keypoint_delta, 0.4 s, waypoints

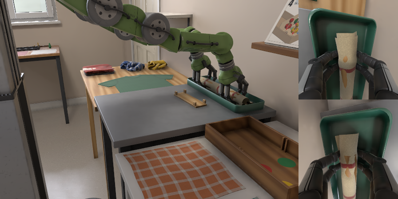R 360 386 1012, 37 92 14, -86 39 -31, 30, tips 18 -21 146, 18 25 147, -18 27 147, -18 -23 146. L 282 384 1228, 37 92 14, 86 -40 32, 35, tips 18 23 147, 18 -28 147, -18 -29 147, -18 23 146. Base. Camera 414, -1 36 93, 100 2 0

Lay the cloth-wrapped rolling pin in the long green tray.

R499497501487506493512494502t500515495i500476490m500474491r500523492 L499497499487506495513494504t500482493i500526491m500527491r500477491 B500500500
